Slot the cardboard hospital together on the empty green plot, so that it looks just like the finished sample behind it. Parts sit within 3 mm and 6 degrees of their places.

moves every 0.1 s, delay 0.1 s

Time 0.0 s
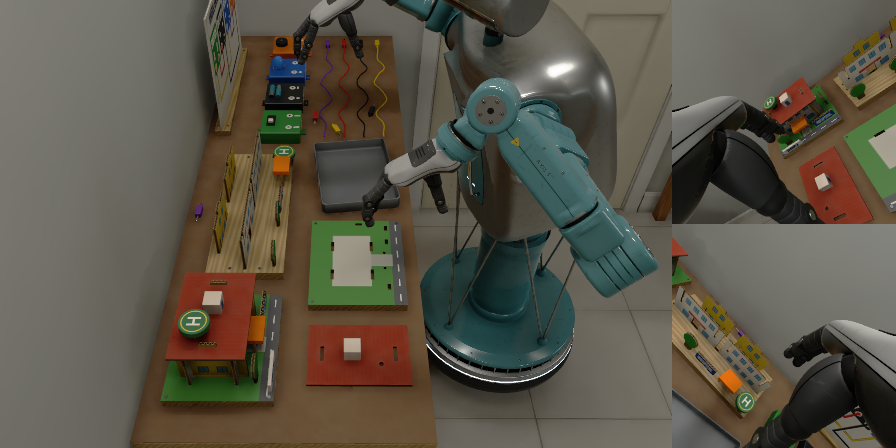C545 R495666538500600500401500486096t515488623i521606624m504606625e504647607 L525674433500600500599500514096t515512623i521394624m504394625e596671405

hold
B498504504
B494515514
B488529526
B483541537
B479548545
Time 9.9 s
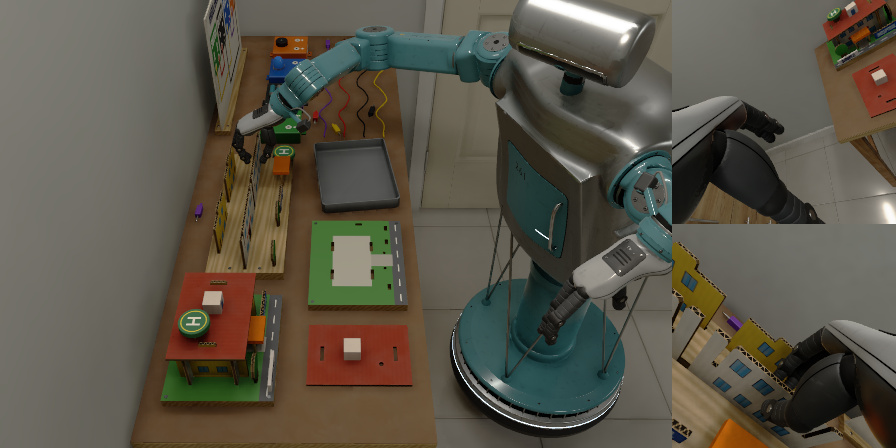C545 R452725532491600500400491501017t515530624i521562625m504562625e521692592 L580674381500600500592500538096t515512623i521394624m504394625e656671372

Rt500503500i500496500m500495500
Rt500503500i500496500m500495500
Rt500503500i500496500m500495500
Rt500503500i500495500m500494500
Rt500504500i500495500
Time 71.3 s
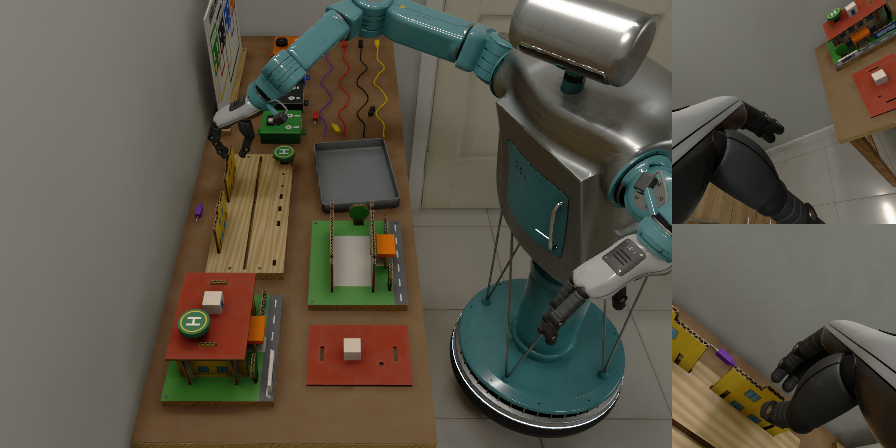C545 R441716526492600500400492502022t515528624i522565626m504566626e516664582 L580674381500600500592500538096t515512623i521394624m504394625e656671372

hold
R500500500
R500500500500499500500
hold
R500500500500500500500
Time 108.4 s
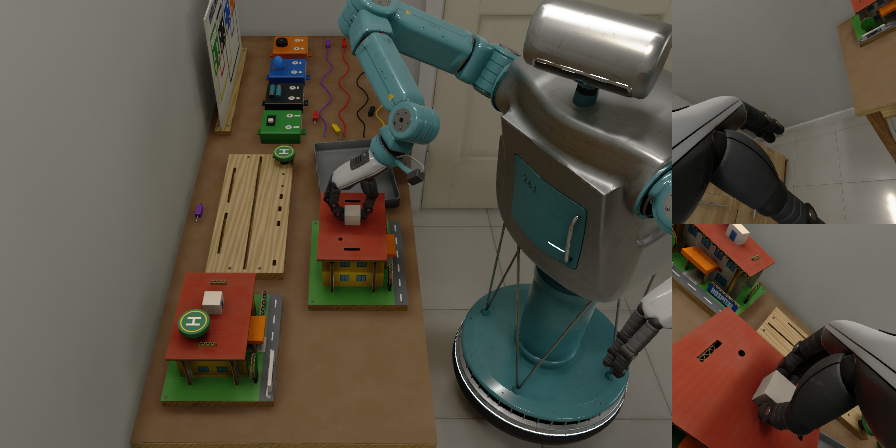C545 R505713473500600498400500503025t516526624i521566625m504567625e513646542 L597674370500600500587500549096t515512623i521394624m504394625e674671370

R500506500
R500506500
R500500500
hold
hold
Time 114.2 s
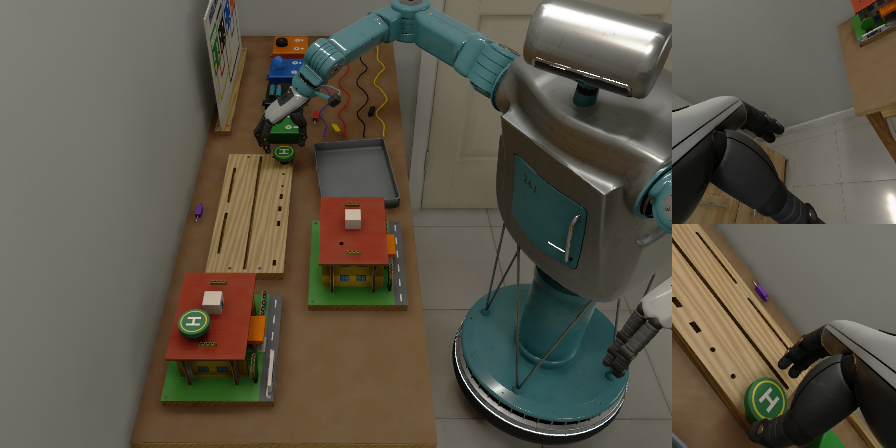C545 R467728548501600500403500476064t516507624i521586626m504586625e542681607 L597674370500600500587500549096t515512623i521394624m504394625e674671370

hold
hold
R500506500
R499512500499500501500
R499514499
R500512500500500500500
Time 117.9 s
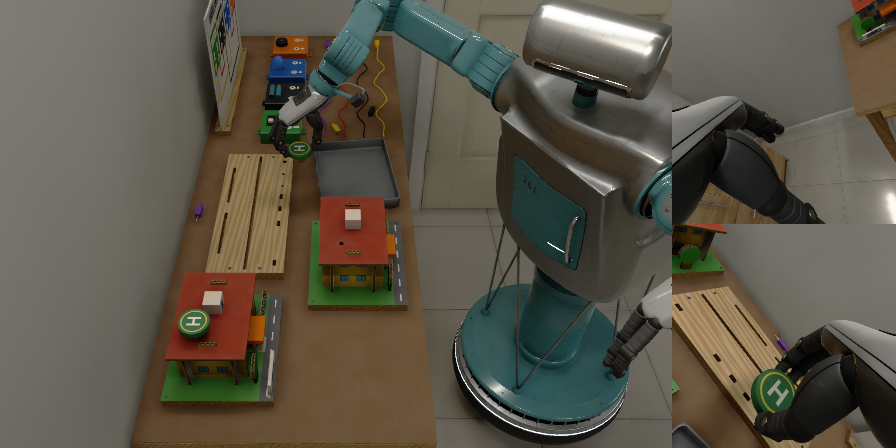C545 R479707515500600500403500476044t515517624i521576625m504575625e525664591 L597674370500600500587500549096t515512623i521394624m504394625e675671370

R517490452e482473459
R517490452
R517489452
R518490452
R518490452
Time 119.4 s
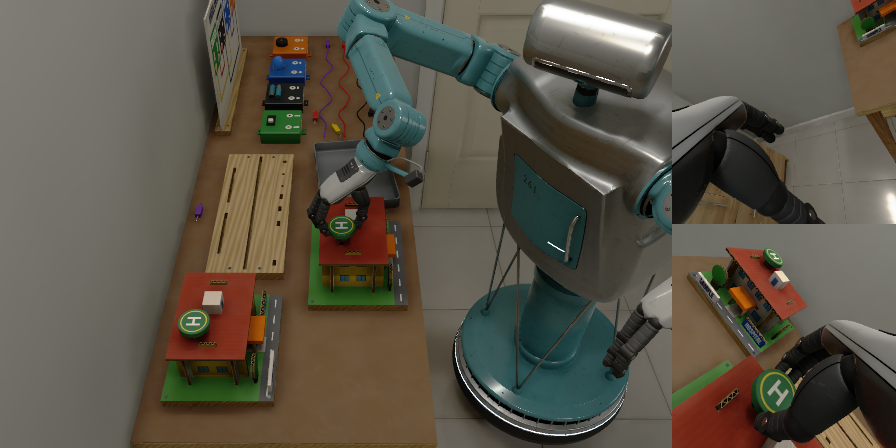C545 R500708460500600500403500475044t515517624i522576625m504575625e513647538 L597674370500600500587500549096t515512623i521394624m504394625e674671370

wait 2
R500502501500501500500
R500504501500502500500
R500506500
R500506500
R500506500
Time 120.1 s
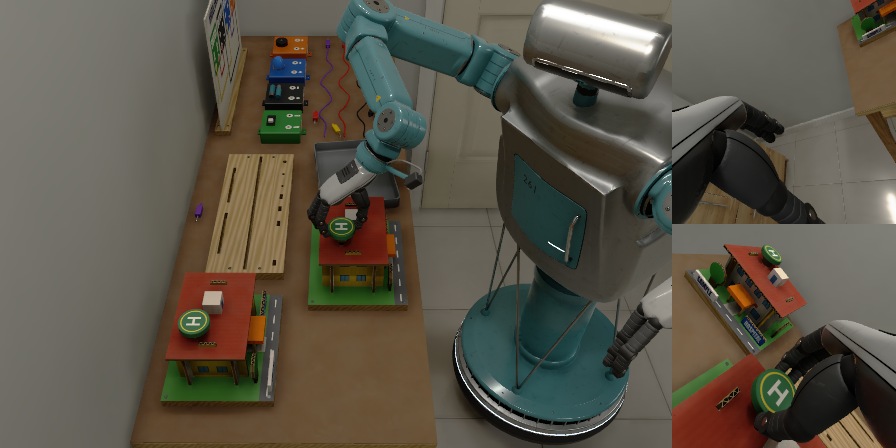C545 R500709460500600500403500477044t515517624i522576625m504575625e512648537 L597674370500600500587500549096t515512623i521394624m504394625e674671370

R500506500
R500506500
R500505500
R500504500
R500503500
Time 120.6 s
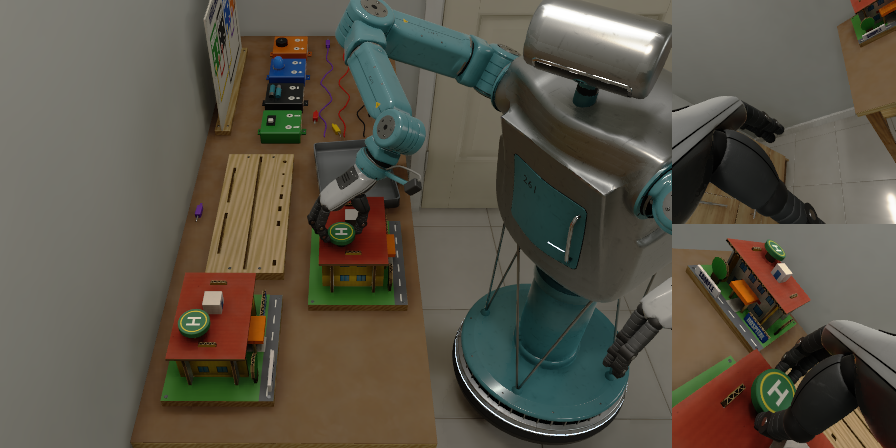C545 R500712460500600500403500477044t515517624i522576625m504575625e512650537 L597674370500600500587500549096t515512623i521394624m504394625e674671370

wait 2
Rt501508499i499495499m500498499
R500501500t501500500i500500501m500500501
Rt500499500i500501500m500501500
Rt500499500i500501500m500502500
Rt500498500i500502500m500502500
R500500500t500498500i500503500m500503500
R500499500t500492500i500508500m500508500
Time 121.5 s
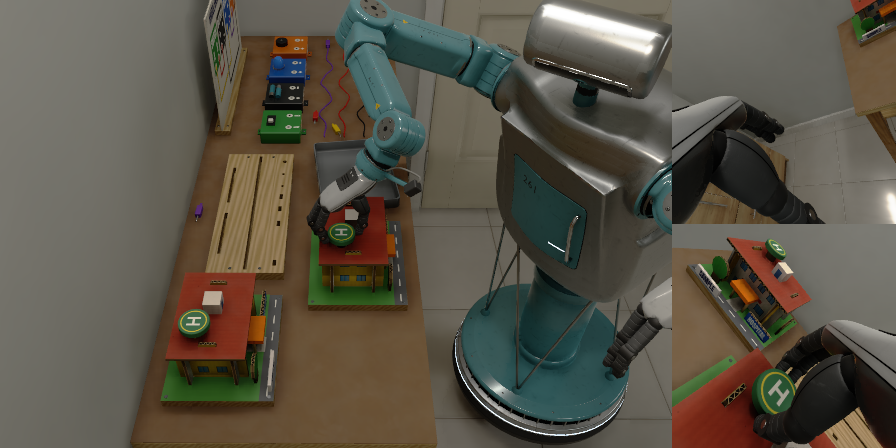C545 R500713460500600500403500477049t515514624i521578626m503578625e512650537 L597674370500600500587500549096t515512623i521394624m504394625e674671370

R500492500t500493500
R500483500t500495500m501506500
R501473502e506486505
R503466505e508482509
R510466514e508483516
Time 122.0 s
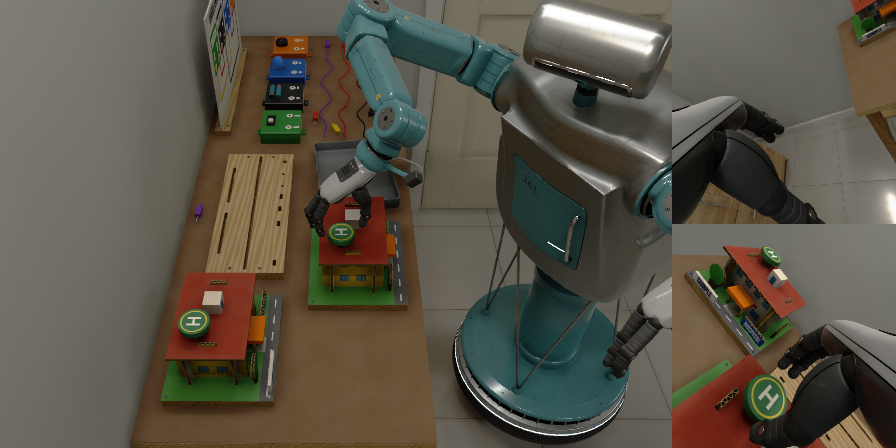C545 R500706460500600500403500477064t515507624i521586626m504586625e513647538 L597674370500600500587500549096t515512623i521394624m504394625e674671370

R518472523e507487522
R522479529e508488526
R522485531
R518490525
R513493518
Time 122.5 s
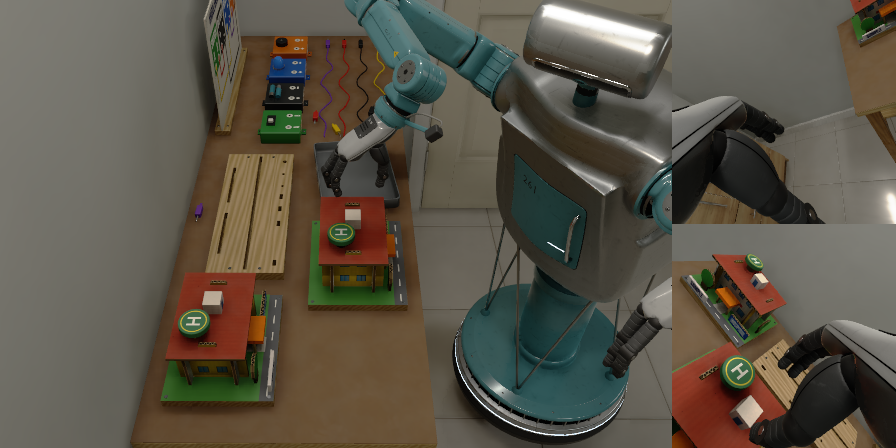C545 R509692472500600499403500477064t515507624i521586626m504586625e517640550 L597674370500600500587500549096t515512623i521394624m504394625e674671370

R508496510
hold
hold
hold
hold
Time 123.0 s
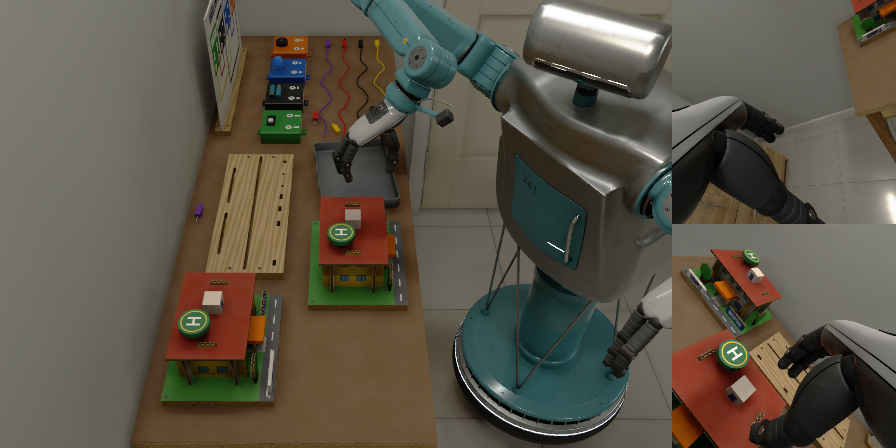C545 R512690477500600500403500477064t515507624i521586626m504586625e518639554 L597674370500600500587500549096t515512623i521394624m504394625e674671370

hold
hold
hold
hold
hold
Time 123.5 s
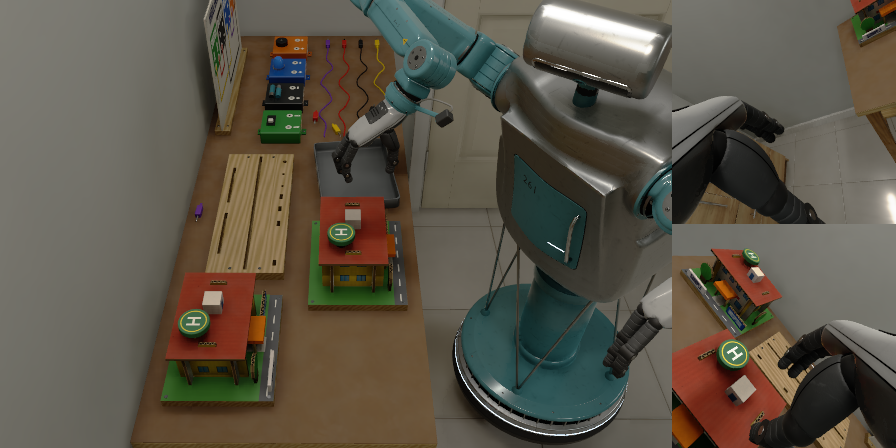C545 R512690477500600500403500477064t515507624i521586626m504586625e518639554 L597674370500600500587500549096t515512623i521394624m504394625e674671370

done
